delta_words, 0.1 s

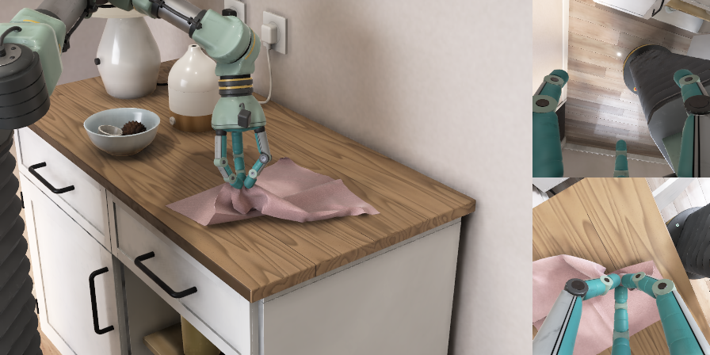R -44 682 1384, 6 95 -31, -93 17 33, 3, tips 0 -10 145, 8 4 144, -7 4 144. L -683 460 1528, 0 100 0, 99 0 -15, 142, tips 0 82 147, 71 -41 147, -71 -41 147. Camera 757, 0 44 90, 100 0 0

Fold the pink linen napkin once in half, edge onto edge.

R left 3 down 20 away 23 tipaway 4 cw 7 tipright 1 close 3t500503499i497498499m504498498 L right 0 tipaway 0
